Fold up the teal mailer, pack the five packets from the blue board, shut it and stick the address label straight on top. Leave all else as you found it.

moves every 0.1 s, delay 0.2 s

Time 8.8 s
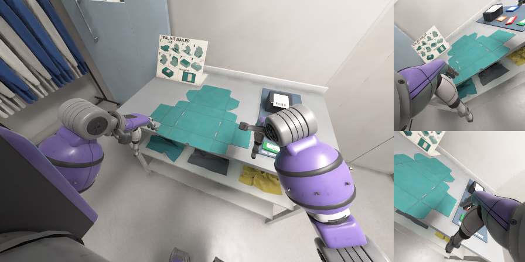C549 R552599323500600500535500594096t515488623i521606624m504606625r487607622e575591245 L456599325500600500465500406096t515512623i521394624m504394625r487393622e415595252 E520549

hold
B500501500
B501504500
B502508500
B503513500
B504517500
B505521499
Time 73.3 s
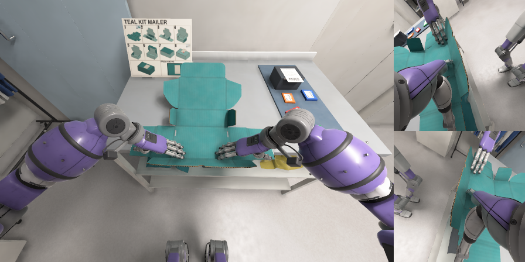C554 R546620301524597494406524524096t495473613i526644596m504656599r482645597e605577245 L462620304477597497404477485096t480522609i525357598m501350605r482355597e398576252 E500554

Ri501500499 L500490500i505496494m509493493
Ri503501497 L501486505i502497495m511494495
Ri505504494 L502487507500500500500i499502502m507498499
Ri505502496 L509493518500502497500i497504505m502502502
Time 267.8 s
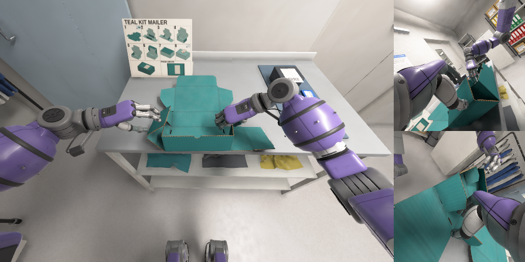C554 R531610336491595529402497481041t515519624i521575625m504575625r488576622e590580266 L463589322561574526429567478052t515487624i524420625m506420625r490460566e385564240 E500554

Rt500504500i500495500m500495500r500494500
Rt499504500i500495500m500495500r500494500
Rt499504500i500495500m500495500r500494500
Rt500505500i500495500m500495500r500494500
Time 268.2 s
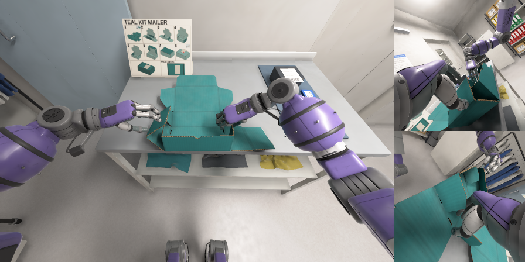C554 R531610336491595529402497481030t516523625i521568625m504568626r488568622e590580266 L463589322561574526429567478052t515487624i524420625m506420625r490460566e385564240 E500554

Rt500505500i500495500m500495500r500494500
Rt500505500i500495500m500494500r500494500
Rt500505500i500495500m500494500r500494500
Rt500505500i500494500m500494500r500494500
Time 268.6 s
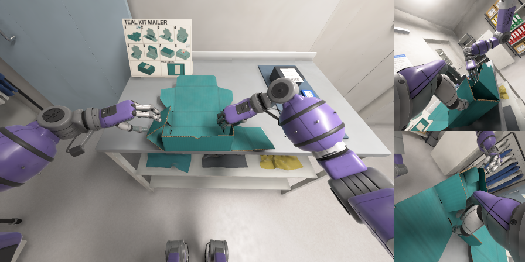C554 R531610336491595529402497481017t515530625i521561626m504561626r488560622e590580266 L463589322562574526429567478052t515487624i524420625m506420625r490460566e385564240 E500554

Rt500505500i500494500m500494500r500494500 Lt500500501
Rt500505500i500494500m500494500r500495500
Rt500505500i500494500m500495500
Rt500506500
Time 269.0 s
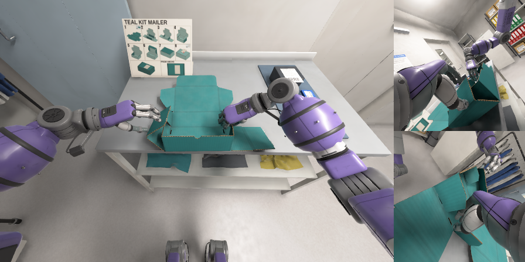C554 R531610336491595529402497481005t515535625i521555626m504554626r487554622e590580266 L463589322562574526429567478052t515487625i524420625m506420625r490460566e385564240 E500554

Rt500506499 Lt500500499
Rt500504499i500497499m500499499
Rt501507498i500495498m500498499
Rt501514495i499491496m500496498
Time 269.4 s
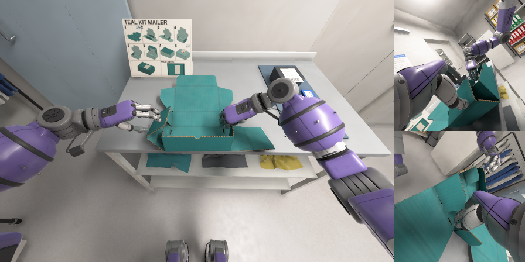C554 R531610336491595529402497481000t515541624i521552626m504550626r488551622e590580266 L463589322561574526429567478052t515487624i524420625m506420625r490460566e385564240 E500554

Rt502520492i499488495m500495497
hold
hold
Rt502516493
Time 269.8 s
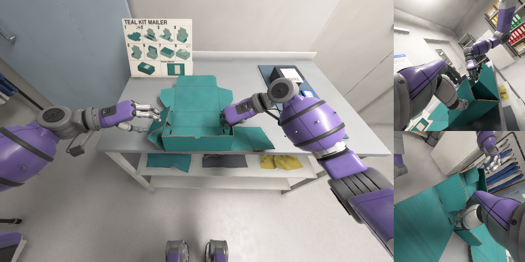C554 R531610336491595529402497481000t515544624i522551626m504549624r488551622e590580266 L463589322562574526429567478052t515487624i524420625m506420625r490460566e385564240 E500554

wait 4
Rt503516493
hold
hold
R501489496
R502478493
R503472492
R503473492
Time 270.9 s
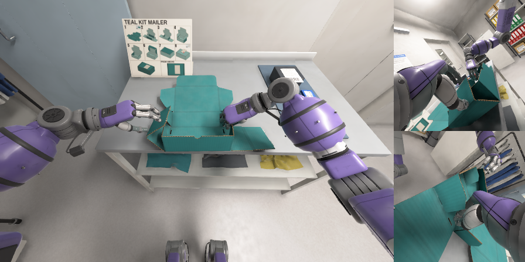C554 R532607335491595529402497481000t515545623i523551626m504549624r487551622e591578266 L463589322562574526429567478052t515487624i524420625m506420625r490460566e385564240 E500554

R502473492
R503474492500501500500
R507479492498503501500
R512486492495507501500
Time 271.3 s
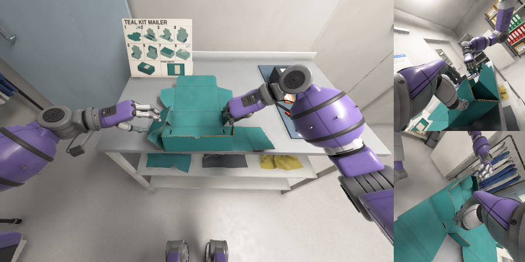C554 R533595331491595530402497481000t515545623i523551626m504549624r487551622e595575266 L463589322562574526429567478052t515487624i524420625m506420625r490460566e385564240 E500554

R518493493492511501500
R522499493490513501500
R524501494489515502500
R524502494489515502500
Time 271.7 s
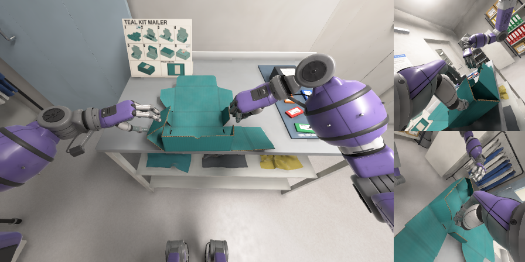C554 R539590328493597523400495494000t515545623i523551626m504549624r488551622e599573263 L463589322562574526429567478052t515487624i524420625m506420625r490460566e385564240 E500554

R523507495490514501500
R520515497492512501500
R511531502495507500500
R504545506
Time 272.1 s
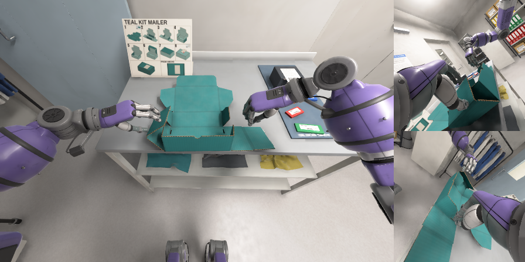C554 R550594325494600508402493518000t515545623i523551626m504549624r488551622e604572257 L463589322562574526429567478052t515487624i524420625m506420625r490460566e385564240 E500554

R500545506
R500539505
R500527501
R500517498
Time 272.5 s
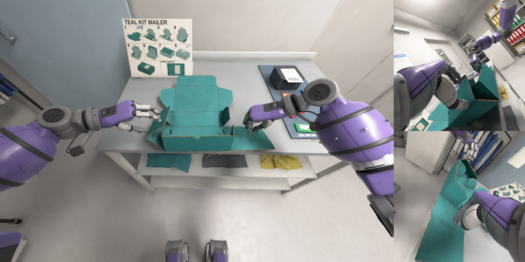C554 R551612327495600506402494520000t515545623i523551626m504549624r488551622e601577255 L463589322561574526429567478052t515487624i524420625m506420625r490460566e385564240 E500554

R500513497
R500511498
R500510498
R500509498
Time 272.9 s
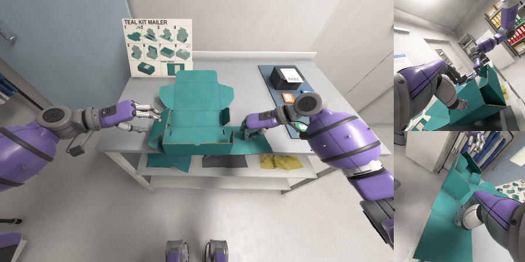C554 R551617327495600506402494520000t515545623i523551626m504549624r488551622e600579253 L463589322561574526429567478052t515487624i524420625m506420625r490460566e385564240 E500554

R500508499
R500508499
R500506499
hold
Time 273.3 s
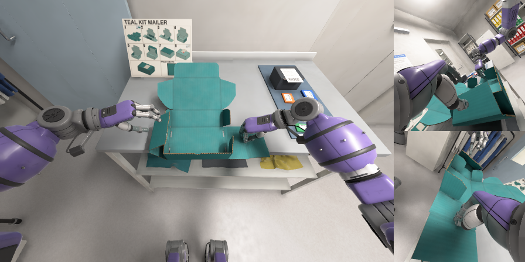C554 R551621326495600506402493520000t515545623i523550626m504549624r488551622e599580252 L463589322562574526429567478052t515487624i524420625m506420625r490460566e385564240 E500554

hold
Rt503516493
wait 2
L502480501t500497500i500503500m500503500
L505464501498499502500t500495500i500505500m500505500
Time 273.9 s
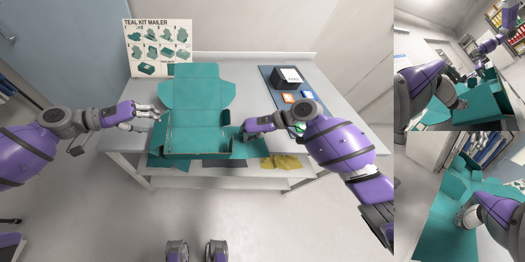C554 R551621326494600507402493520000t514544623i523550625m504549624r488551622e599580252 L463589322562574526429567478052t515487624i524420625m506420625r490460566e386564240 E500554

L513473501495496508500i500505500m500505500
L521492501493494513500t500496500i500505500m500505500
L524499502493494515500t500496500i500505500m500505500
L524500502493493515500i500505500m500505500
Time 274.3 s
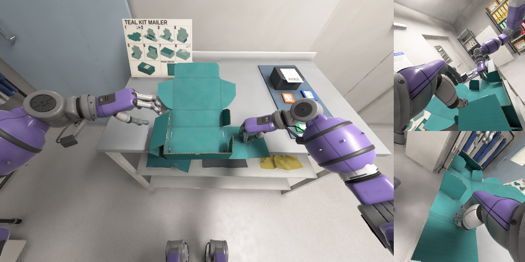C554 R551621326494600507402493520000t514544623i522550625m504549624r488551622e599580252 L469580322549584523422555469041t515482624i524426625m506426625r490460566e382554245 E500554

L525500502492493515500t500496500i500505500m500505500
L525501503492493515500t500496500i500505500m500505500
L525501504492492516500t500496500i500505500m500505500
L525501504492492515500t500496500i500505500m500505500e524505540
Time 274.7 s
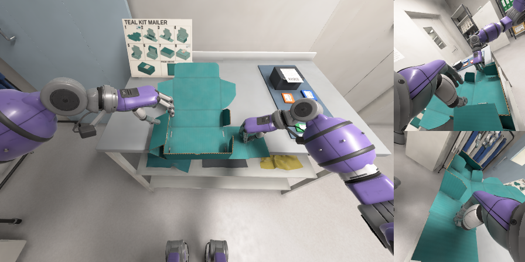C554 R551621326494600507402493520000t514544623i522550625m504549624r488551622e599580252 L478581322530594518416535458031t515478624i524432625m506432625r490460566e386552258 E500554

L525501503492492515500t500496500i500505500m500505500
L525502503493492515500t500496500i500505500m500505500
L522505503494494513500t500496500i500505500m500505500
L518510502495495511500t500496500i500505500m500505500
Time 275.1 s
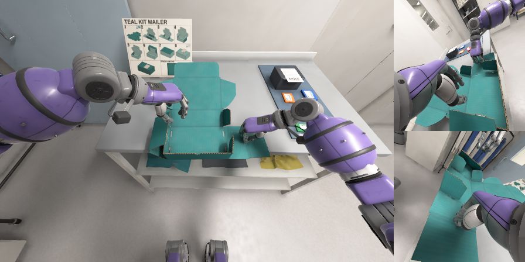C554 R551620326494600507402493520000t514544623i522550625m504549624r488551622e600580252 L487582323507599509417511446020t515473624i524438625m506438625r490460566e398553275 E500554

L513518501t499496500i500505500m500505500
L508525501499499502500t499495500i500506500m500505500
L505528500t500495500i499506500m500505500
L505528500t500495500i499506500m500505500
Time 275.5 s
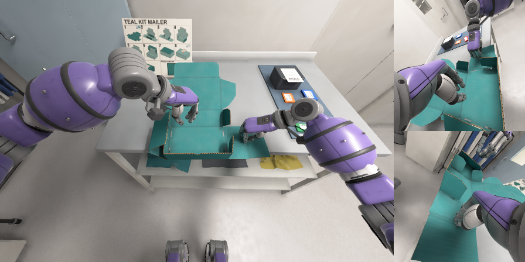C554 R551620326494600507402493520000t514544623i522550625m504549624r488551622e599580252 L492589323497600504419500442009t515468624i524444626m506444625r490460566e406556281 E500554

L506528500t500495500m500504500
L505529500t500495500
L503528501t500495500
L501528501t500495500
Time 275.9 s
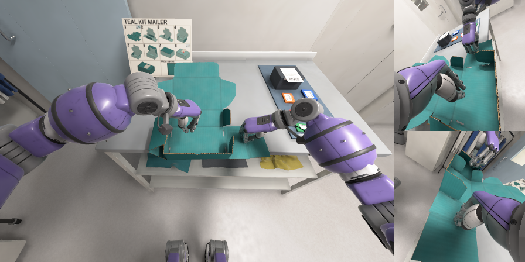C554 R551620326494600507402493520000t514544623i522550625m504549624r488551622e599580252 L494601323497600504419500442000t515462624i523450626m506449626r490460566e408562279 E500554

L500529500t500496499i500502499m500502499
L500527500t501486494i498507497m499507496r500500498
L500524500t503477489i497512494m499511493r500500497
L500521500t506462477i494519490m498518488e501504496
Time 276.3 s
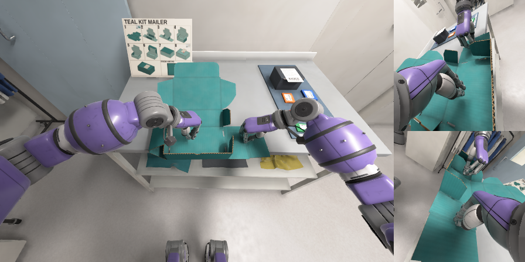C554 R551620326494600507402493520000t514544623i522549625m504549624r488551622e600580252 L495612323497600504419500442000t515459624i523450625m506450625r490460565e409567276 E500554

L500516500r500500497
L500512501t505465479i494517491r500500497
L501510500
L500509501t505468480r500499497
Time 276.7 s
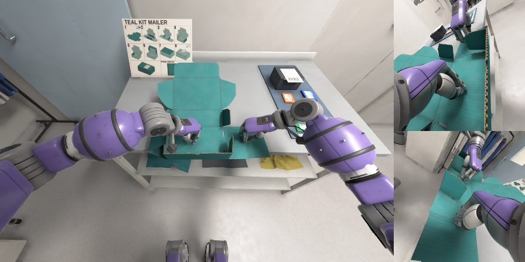C554 R551621326494600507402493520000t514544623i522549625m504549624r488551622e599580252 L495620323497600504419500442000t515453622i524451625m506452624r490460561e409570275 E500554

hold
L499507501i495517491r500499497
hold
Lr500499498
R501504499
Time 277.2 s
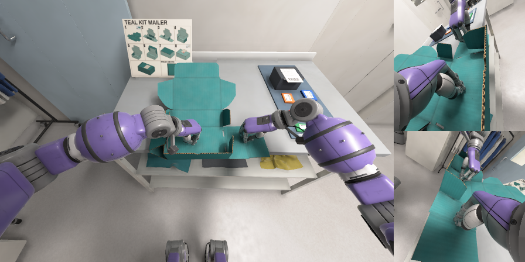C554 R551621326494600507402493520000t514544623i522550625m504549624r488551622e599580252 L495621324498600505419501442000t515453622i523453624m506453624r490458557e410570275 E500554

R501494499t502505497i499498498m500505500r499507501 Lr500499499
R501483499t501485501i499515501m500519502r500515501 Lr500499499
R500474501t501472502i500524501m499528502r500527500 L498507500
R499472502t501470502i499526501m501520501r501520499
R495466507499499499500i499518499m501515499r501511499
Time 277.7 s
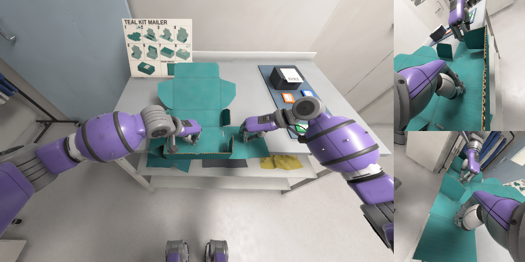C554 R551616326495600506402494520005t515539623i522557626m503560625r487562623e601578253 L495621324498600504419501442000t515453622i523453624m506453624r490457556e409570275 E500554

R490459512498497498500r500506499
R486454516497496497500
R486455517496496497500m500501500
R485461518497495499500
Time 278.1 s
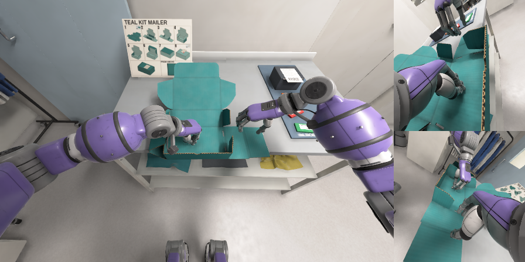C554 R547598330497600504401497516052t515513625i521580625m504580625r488580622e600573263 L495621324498600505419501442000t515453622i523453624m506453624r490457556e409570275 E500554

R485472519500494501500
R485491520504491504500
R485505522507488507500
R485513523508487509500
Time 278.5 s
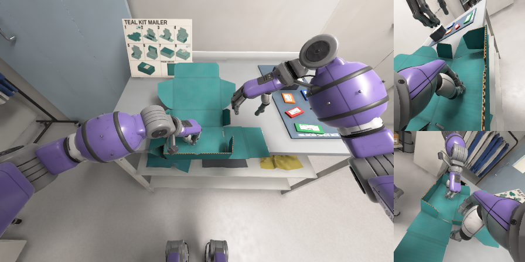C554 R541586337496600504400496506053t515513625i521580625m504580625r487581622e593568276 L495621324498600505419501442000t515453622i523453624m506453624r490457556e409570275 E500554

R485513523508488509500
R491508514505493505500
R497503505
R500501501
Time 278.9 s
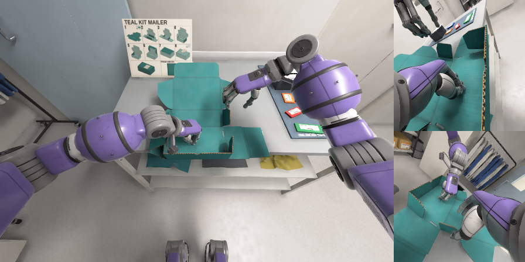C554 R535590345484598512402485490053t515513625i521580625m504580625r487581622e586569280 L495621324498600505419501442000t515453622i523453624m506453624r490457556e409570275 E500554

hold
R500502501500500500500
R499509502
R497517503
R496520504
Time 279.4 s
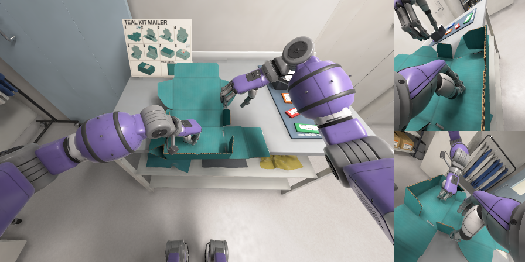C554 R535591346484598512402485489053t515513625i521580625m504580625r487581622e586570280 L495621324498600505419501442000t515453622i523453624m506453624r490457556e409570275 E500554

R496521504
R496521503
R497521503
R497520504
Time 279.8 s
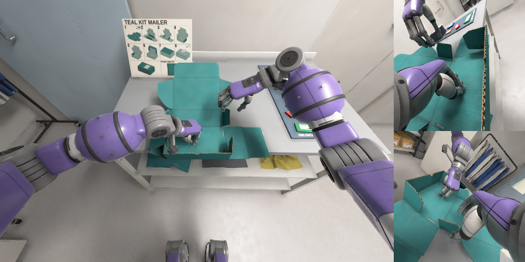C554 R533599347484598512402485489053t515513625i521580625m504580625r487581622e583572279 L495621324498600505419501442000t515453622i523453624m506453624r490457556e409570275 E500554

R496519504
R497512503
hold
hold
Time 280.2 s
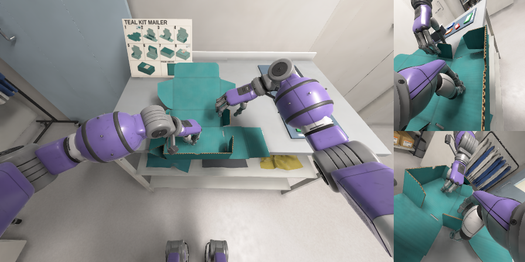C554 R531608348483598512402485489053t515513625i521580625m504580625r487581622e581574279 L495621324498600505419501442000t515453622i523453624m506453624r490457556e409570275 E500554

hold
Rt500506500i500495500m500495500r500495500
hold
Ri500495500m500495500r500495500
Rt500505500i500495500m500495500r500495500
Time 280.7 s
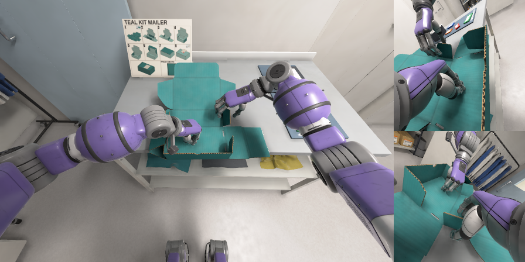C554 R531608348484598512402485489045t515517625i521577625m504577625r487578622e581574279 L495621324498600505419501442000t515453622i523453624m506453624r490457556e409570275 E500554

Ri500495500m500495500r500495500
Rt499504500i500495500m500495500r500495500
Rt499505500i500495500m500495500r500495500
Rt500505500i500495500m500495500r500495500
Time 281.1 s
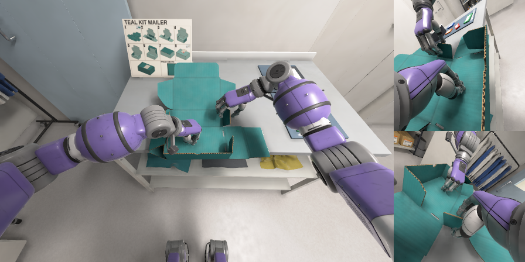C554 R531608348484598512402485489033t515522625i521570625m504570625r487571622e581574279 L495621324498600505419501442000t515453622i523453624m506453624r490457556e409570275 E500554

Rt500505500i500495500m500495500r500495500
Rt500505500i500495500m500495500r500495500
Rt500506500i500495500m500495500r500495500
Rt500505500i500495500m500495500r500495500
